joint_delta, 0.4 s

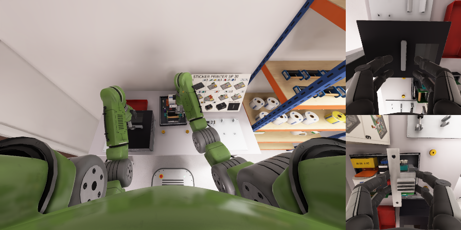R joints -18 10 40 60 125 141 -40, 543 -50 154, 1 0 -100, -100 -6 -1, 47, tips 19 -33 146, 18 31 146, -18 31 146, -18 -33 146. L joints 10 -38 82 69 119 149 -70, 413 254 188, 0 0 -100, 100 0 0, 46, tips 18 31 147, 18 -31 146, -18 -31 147, -18 31 146. Torso joints 845. Base. Head 0 60. Camera 100 1 824, 50 0 -87, 0 -100 0

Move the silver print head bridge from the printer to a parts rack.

R572418569529467540407485t500527491i500465486m500465486r500537486 L500500500501500500501501t500500500i500499500m500499500r500500500 B500500500
